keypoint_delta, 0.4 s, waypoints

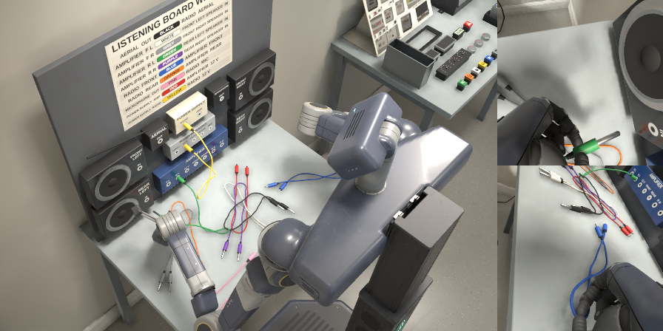R 371 1547 1185, 0 100 0, -98 0 -18, 0, tips 18 39 107, 19 51 108, 7 45 63, -11 43 56, -22 42 51. L -223 1471 935, 11 49 86, 42 -81 41, 1, tips 18 -35 106, 19 -56 108, 7 -46 62, -10 -43 55, -22 -42 51. Base. Camera 1571, 2 79 62, 100 -2 0

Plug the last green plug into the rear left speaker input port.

R500500500500500500500500500t503518487i503484488m500500500r500500500l501500500 L480502528497504498501497502t501484491i504516489m500500500r499499500l501501500 B500500500
